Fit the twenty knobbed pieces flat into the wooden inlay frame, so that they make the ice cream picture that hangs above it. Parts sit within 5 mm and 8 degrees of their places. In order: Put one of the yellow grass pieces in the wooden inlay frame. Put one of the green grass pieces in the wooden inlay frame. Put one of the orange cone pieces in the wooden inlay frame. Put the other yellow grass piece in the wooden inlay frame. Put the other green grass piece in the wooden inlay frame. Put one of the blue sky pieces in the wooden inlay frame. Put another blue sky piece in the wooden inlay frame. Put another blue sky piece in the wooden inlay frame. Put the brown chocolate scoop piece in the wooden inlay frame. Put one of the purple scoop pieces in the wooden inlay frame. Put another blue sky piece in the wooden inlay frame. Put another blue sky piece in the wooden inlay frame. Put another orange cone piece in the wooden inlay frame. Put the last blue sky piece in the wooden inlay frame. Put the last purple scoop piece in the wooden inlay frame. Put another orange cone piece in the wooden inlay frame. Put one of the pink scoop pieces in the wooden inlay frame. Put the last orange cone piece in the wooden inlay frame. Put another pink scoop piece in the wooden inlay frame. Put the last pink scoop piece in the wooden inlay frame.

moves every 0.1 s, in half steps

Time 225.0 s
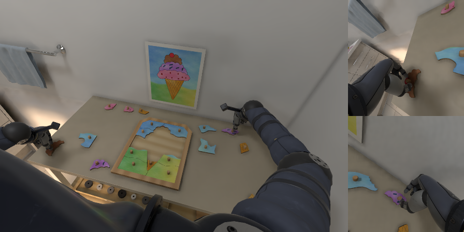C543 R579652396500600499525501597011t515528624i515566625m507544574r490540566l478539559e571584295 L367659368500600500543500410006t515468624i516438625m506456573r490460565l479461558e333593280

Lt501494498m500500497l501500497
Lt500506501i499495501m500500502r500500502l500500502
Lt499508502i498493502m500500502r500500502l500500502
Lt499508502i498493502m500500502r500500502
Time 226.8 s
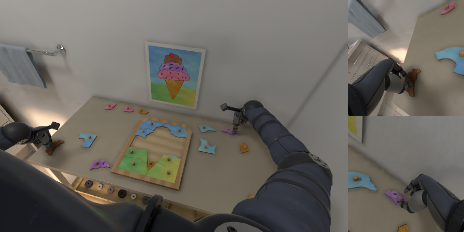C543 R579652396500600499525500597011t515528624i515566625m507544574r490540566l478539559e571584295 L367659368500600500543500410000t515464625i516442626m506456571r490460562l479461556e332593280

Lt501488496m500500497r500500497l500500498
Lm500500497l500500498
Lm500500497r500499497l500499498
hold
Lm500500497r500499498l500499498
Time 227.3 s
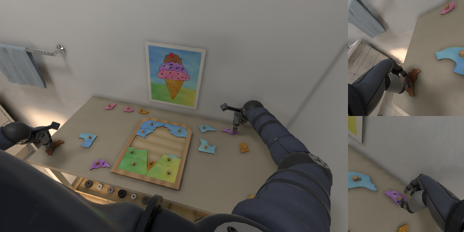C543 R579652396500600499525500597011t515528624i515566625m507544574r490540566l478539559e571584295 L367659368500600500543500410000t515464625i516442626m507456566r490459558l479460553e332593280

L500498500
L500494500
L499486502m500499499r499499499l500499499
L500484500
